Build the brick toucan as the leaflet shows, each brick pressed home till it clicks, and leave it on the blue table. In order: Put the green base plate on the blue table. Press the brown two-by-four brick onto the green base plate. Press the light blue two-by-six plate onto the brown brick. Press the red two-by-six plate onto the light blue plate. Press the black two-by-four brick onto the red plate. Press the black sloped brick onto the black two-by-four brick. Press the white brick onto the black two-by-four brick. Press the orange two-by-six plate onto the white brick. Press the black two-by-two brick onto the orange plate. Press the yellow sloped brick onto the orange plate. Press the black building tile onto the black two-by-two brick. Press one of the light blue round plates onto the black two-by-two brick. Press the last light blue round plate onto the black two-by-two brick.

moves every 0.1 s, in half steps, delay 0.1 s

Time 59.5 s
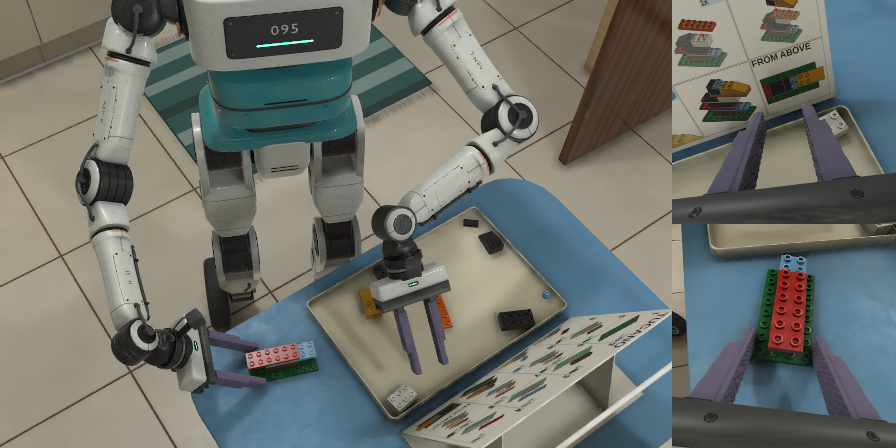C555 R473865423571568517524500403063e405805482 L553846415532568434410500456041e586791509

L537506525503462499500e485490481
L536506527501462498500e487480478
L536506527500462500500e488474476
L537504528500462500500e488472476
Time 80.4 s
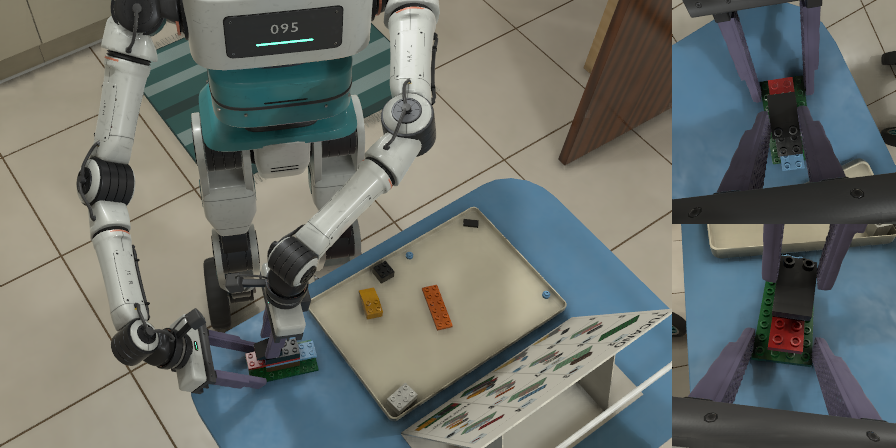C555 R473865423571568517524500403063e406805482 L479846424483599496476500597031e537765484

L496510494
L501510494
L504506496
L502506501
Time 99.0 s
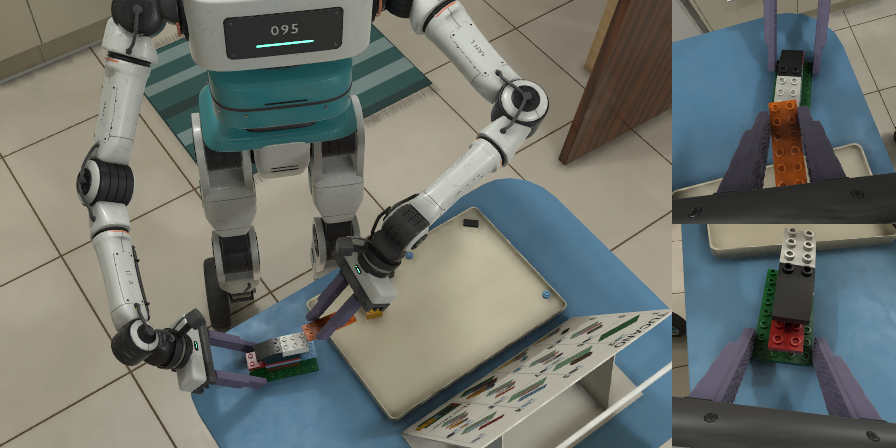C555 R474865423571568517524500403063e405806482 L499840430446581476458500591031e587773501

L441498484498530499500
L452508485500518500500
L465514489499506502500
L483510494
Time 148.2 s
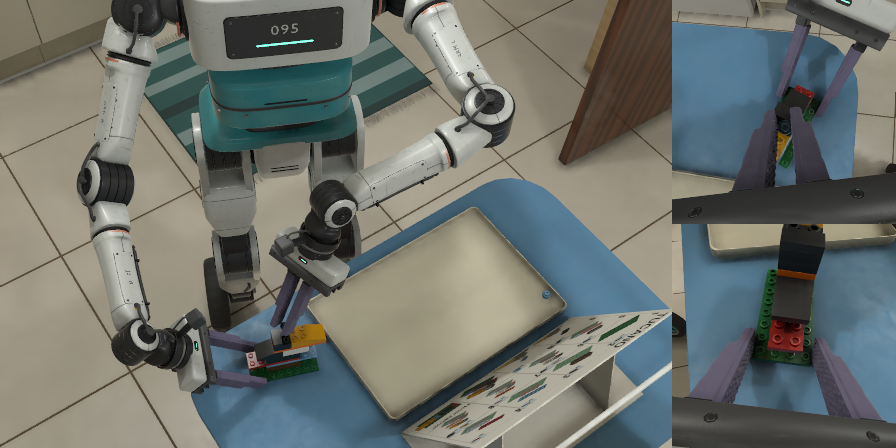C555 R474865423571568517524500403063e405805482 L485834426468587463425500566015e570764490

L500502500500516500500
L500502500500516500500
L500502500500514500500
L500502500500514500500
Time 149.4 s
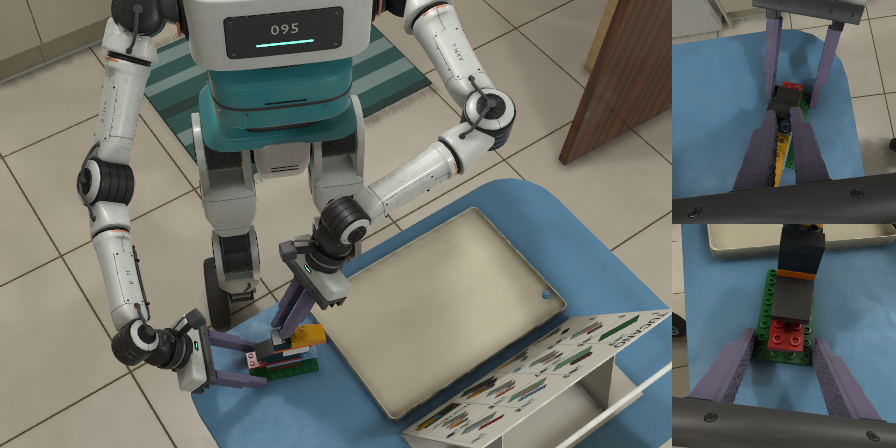C555 R474865423571568517524500403063e406805482 L484838427460587472442500582015e570768490

hold
L502504501
L497506501
L499506502
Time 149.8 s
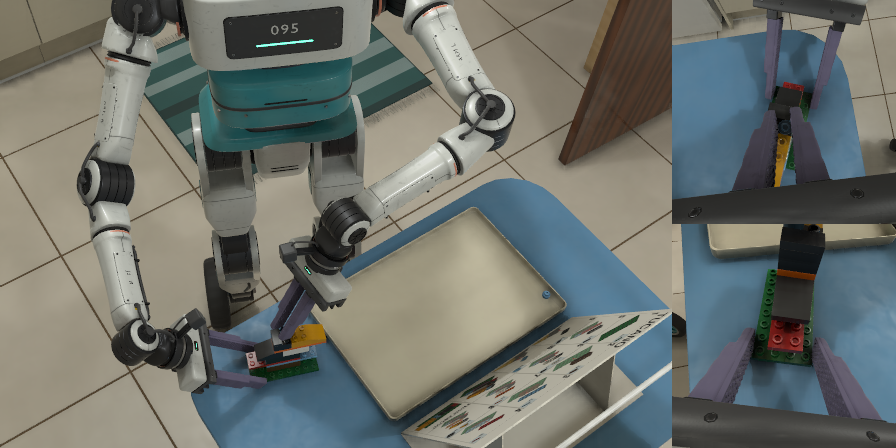C555 R474865423571568517524500403063e405805482 L484838427460587472442500582015e570768491

L502506501
L501510503
L503516504503500499500
hold
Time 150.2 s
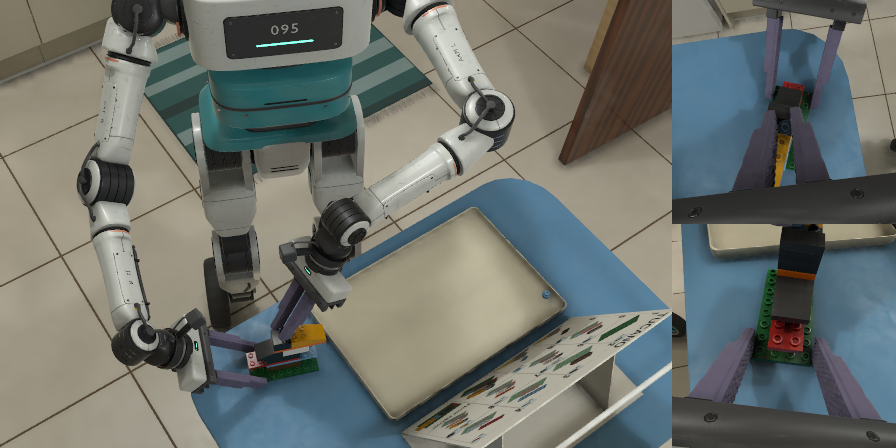C555 R474865423571568517524500403063e406805482 L484839427460587471442500582015e570769491

hold
hold
L502508501501500498514
L500502500501500498507
hold
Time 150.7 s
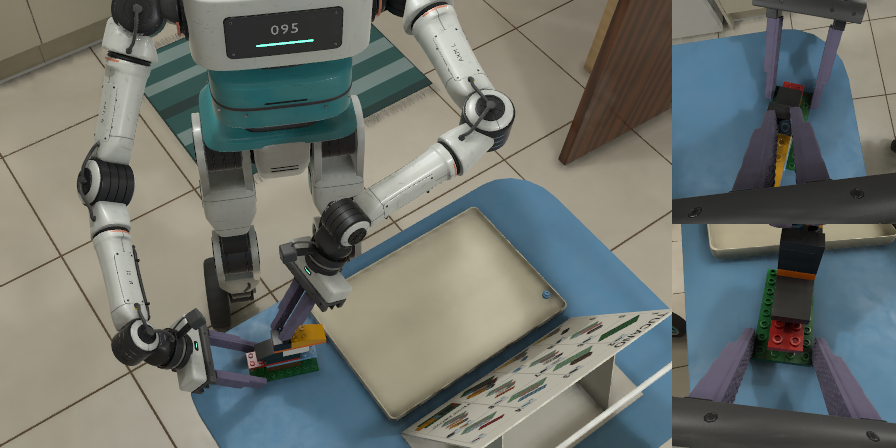C555 R474865423571568517524500403063e405805482 L484839427460587471442500582015e570769491

hold
hold
L501498498
hold
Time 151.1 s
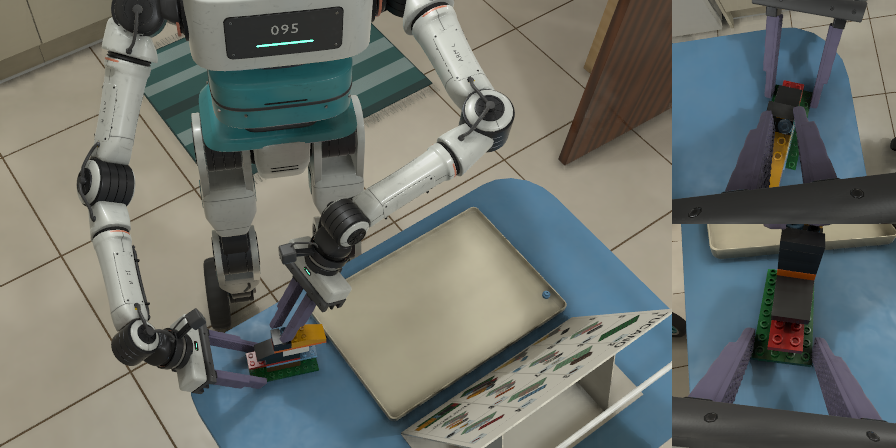C555 R474865423571568517524500403063e405805482 L484839427460587472442500582022e570769491

L501498498
L507486504
L518474509500500500497
L544470520500500500507e545476518
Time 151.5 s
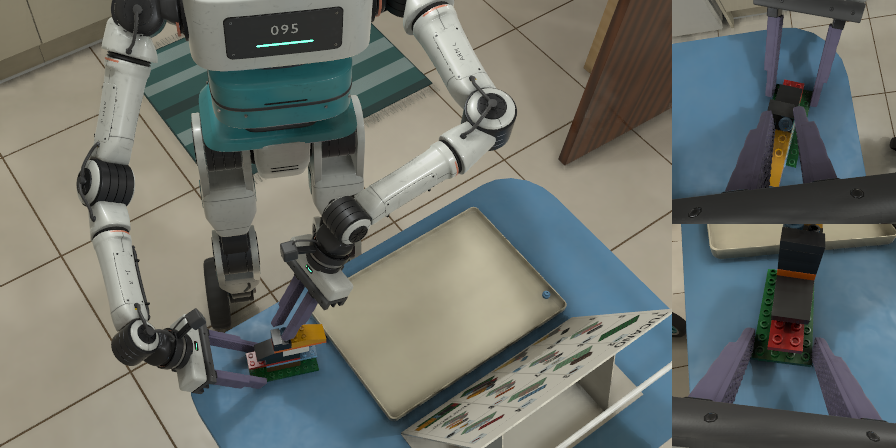C555 R474865423571568517524500403063e405805482 L486836428461587472442500582022e573767491

L569476528e566480533
L587488531502498501500e576488545
L596504531502496501500
L597512529502496501500
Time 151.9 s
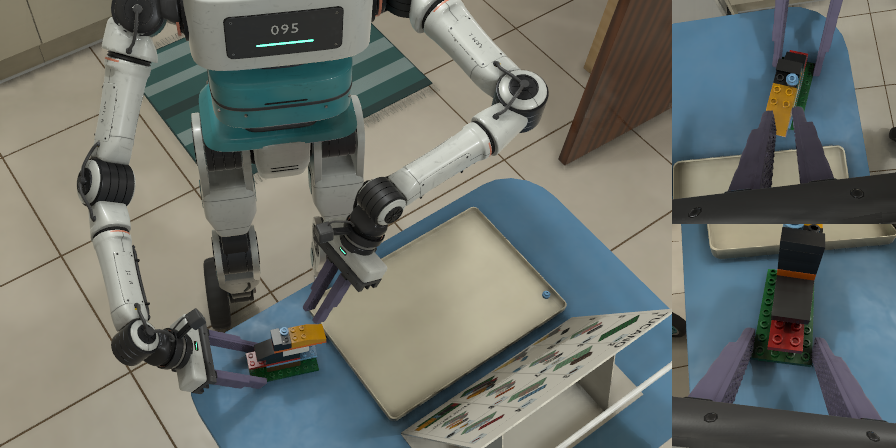C555 R474865423571568517524500403063e406805482 L502833433461587471441500581019e584764498

L597516529503494499500
L597518529501494498500
L599520530501494498500
L599518530502494501500
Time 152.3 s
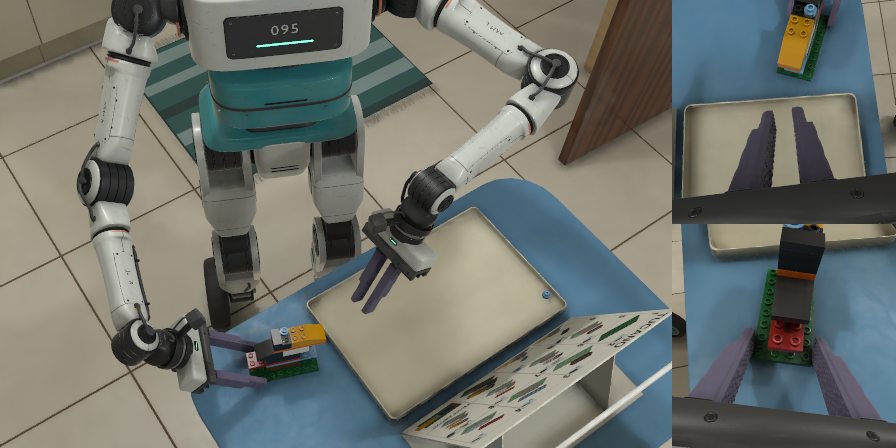C555 R474865423571568517524500403063e405805482 L523836440462587469438500578019e599765511

L597518529502494501500
L598518527500494500500e539492569
L598518527501494498500
L598518527501494498500
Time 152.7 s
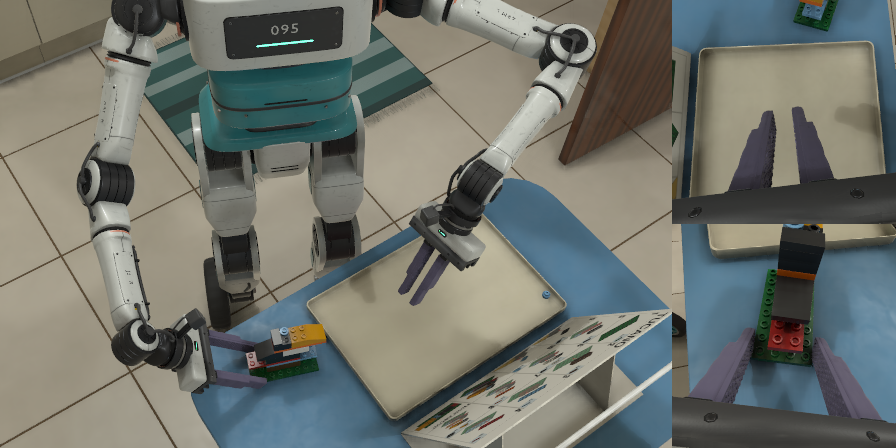C555 R474865423571568517524500403063e405805482 L545840446463587468434500575019e609765527

L597518529502494501500
L599518530502494501500
L600518528501494498500
L598518527501492498500
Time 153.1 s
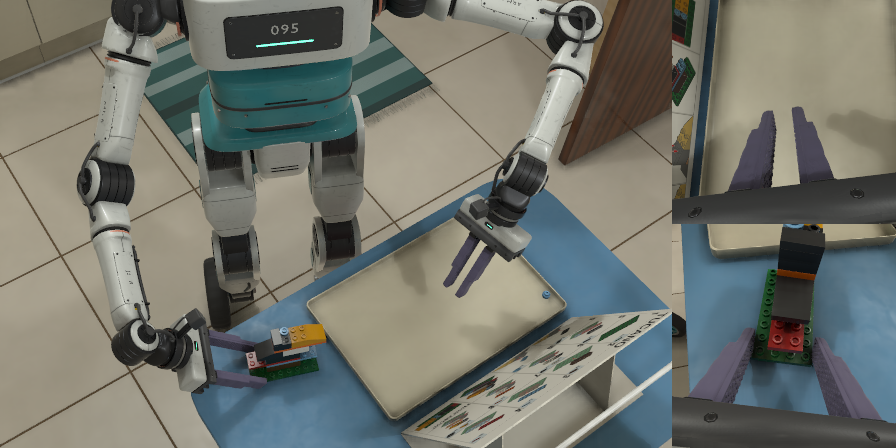C555 R474865423571568517524500403063e405805482 L567844453465587467431499572019e615764542

L598518527500492500500
L597518529500494500500
L599518530500494500500
L600518528501494498500
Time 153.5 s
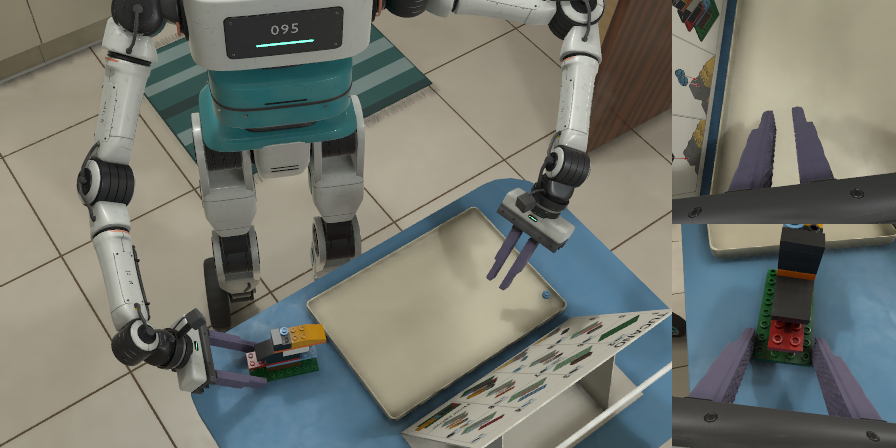C555 R474865423571568517524500403063e405805482 L591848460467587464427500568019e617763555

L598518527501494498500
L594516527500494500500
L586514526500496500500
L564512519
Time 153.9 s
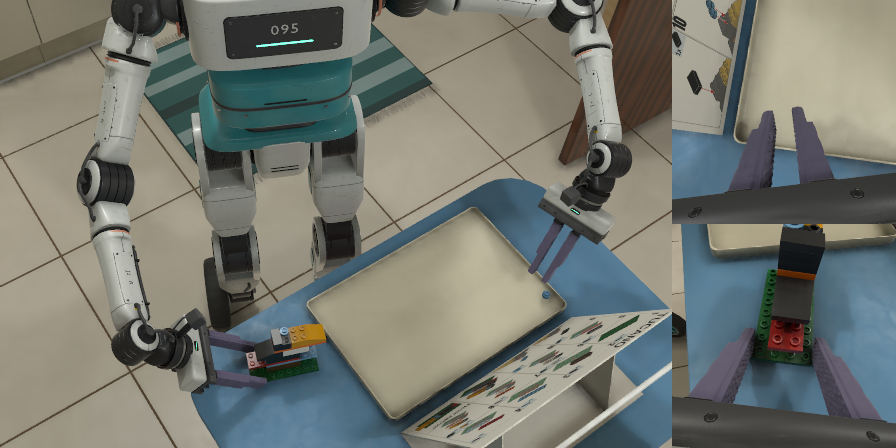C555 R474865423571568517524500403063e405805482 L610851466468587463424500565019e617763558

L541510512
L520504505
L506502501
hold
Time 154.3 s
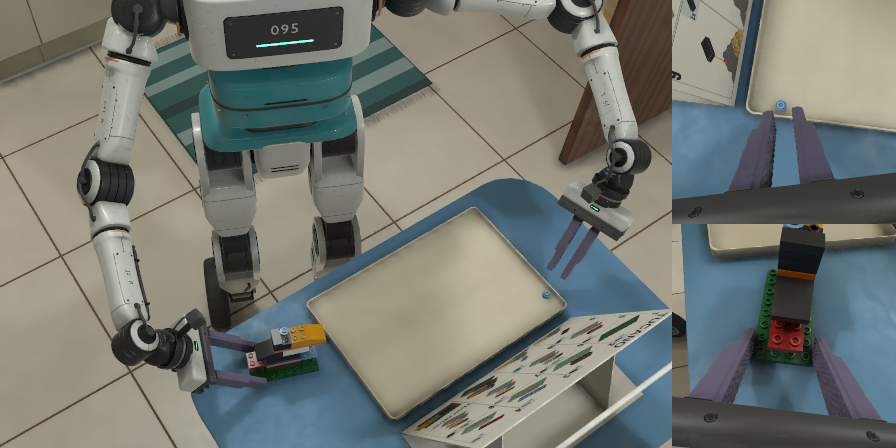C555 R474865423571568517524500403063e405805482 L618852468468587463424499565019e617763558

hold
L496506494
L491512487
L482522478501498498500
L478528473e497506474
